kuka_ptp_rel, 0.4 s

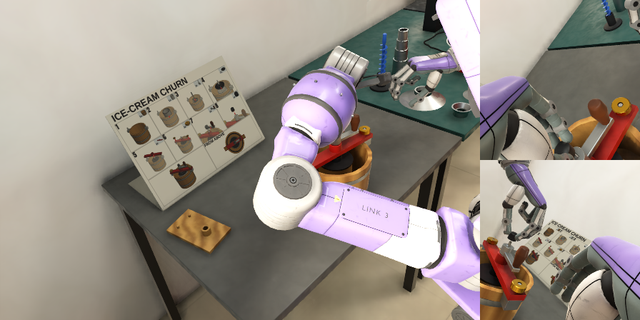R joints 65 73 0 132 -82 54 -172, 460 -172 991, 27 45 -85, 66 56 50, 32, tips 14 23 125, 24 70 125, 6 70 126, -10 40 66. L joints 151 40 -85 112 91 -73 41, 509 37 1004, 2 -1 -100, -82 57 -2, 12, tips 15 -33 123, 24 -58 125, 6 -61 125, -10 -43 56. Torso joints 250. Base. Camera -19 678 1557, 66 -44 -61, -64 -76 -14

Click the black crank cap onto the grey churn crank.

R: PTP_REL {A1 -0.08, A2 0.00, A3 0.06, A4 -0.03, A5 0.04, A6 -0.01, A7 -0.06}
R: GRIP(32.4)
L: PTP_REL {A1 -0.25, A2 0.44, A3 -0.13, A4 1.48, A5 -1.58, A6 0.79, A7 1.06}
L: GRIP(0.0)
L: SET_thumb({thumb_x 1.0, thumb_y -2.4, thumb_z 0.0})
